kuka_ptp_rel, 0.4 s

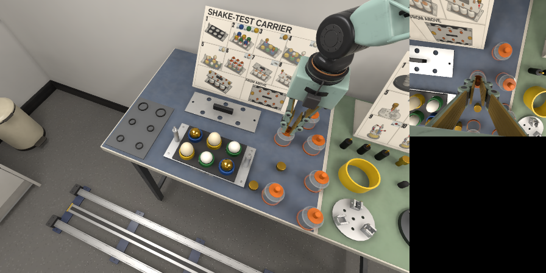R joints 41 36 102 0 43 49, 609 -504 80, 0 0 -100, -100 0 0, 15. Torso joints 59. Base. Camera 713 -27 680, 20 -47 -86, -92 -39 0

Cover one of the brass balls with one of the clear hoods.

PTP_REL {A1 0.00, A2 -1.28, A3 -0.81, A4 -0.01, A5 2.09, A6 0.01}
GRIP(8.6)
